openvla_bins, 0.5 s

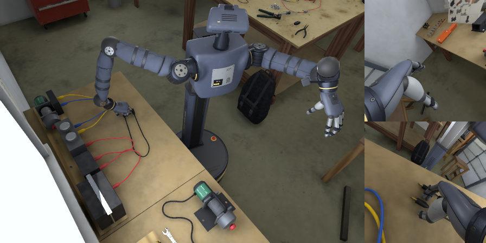R -357 -46 1572, -8 55 83, 92 -28 27, 35, tips 15 22 124, 24 72 126, 6 71 126, -10 40 66, -22 39 60. L 538 5 1027, -5 61 79, -36 -75 56, 96, tips 15 12 123, 21 -106 124, 4 -106 125, -13 -107 122, -28 -104 102. Base. Camera 1248, 5 -61 -79

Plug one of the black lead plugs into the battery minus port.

128 130 131 128 128 128 74 128 132 128 127 122 128 128 123 128 128 128 128 128 128 128 128 128 128 128 128 128 255 128 128 128 128 128 128 128 128 128 128 128 128 128 128 128 128 128 128
